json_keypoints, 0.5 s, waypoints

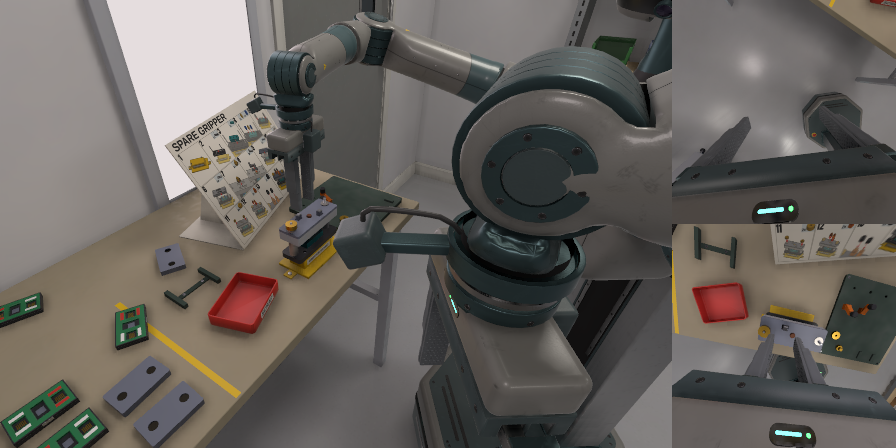R 620 -101 176, -1 0 -100, -51 -86 1, 36. L 462 429 276, 0 0 -100, 0 -100 0, 128. Base. Camera 563 588 604, -2 -81 -59, -100 3 -1
{"right": {"points": [621.6, -100.4, 295.7, 634.6, -76.9, 175.4, 605.7, -125.0, 176.0]}, "left": {"points": [462.6, 429.5, 395.6, 462.5, 355.4, 275.6, 462.4, 503.4, 275.6]}, "base": [0.0, 0.0, 0.000]}

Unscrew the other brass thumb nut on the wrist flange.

{"right": {"points": [645.0, -65.7, 281.7, 669.0, -50.9, 161.7, 621.2, -80.3, 161.7]}, "left": {"points": [462.3, 428.9, 396.0, 462.3, 354.8, 276.0, 462.1, 502.8, 275.9]}, "base": [-0.1, -0.1, 0.000]}
